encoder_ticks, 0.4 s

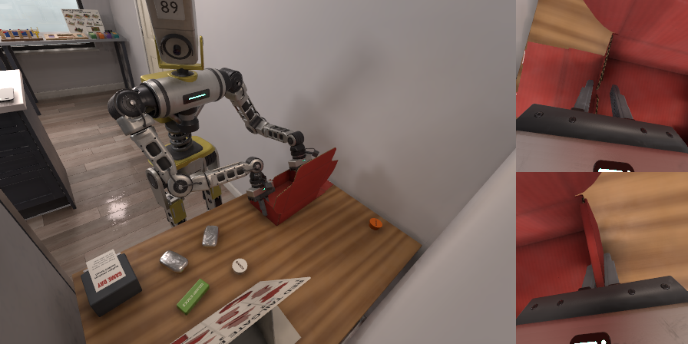R joints 31 -6 -65 79 -2 -89 72, 433 68 826, 48 -7 -88, -14 -99 1, 9. L joints 2 33 -4 106 33 -74 3, 459 320 858, 48 -7 -87, -15 -99 0, 32. Torso joints 483. Base. Camera 806 -519 1567, -47 63 -61, 76 65 8
2396,1983,1314,2952,2022,1032,2864,9,2071,2425,2007,3256,2418,1201,2086,32,483,0,0,2048

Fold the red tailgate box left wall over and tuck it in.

2389,1989,1305,2953,2005,1042,2878,1,2121,2462,2061,3302,2539,1064,2106,10,483,0,0,2048
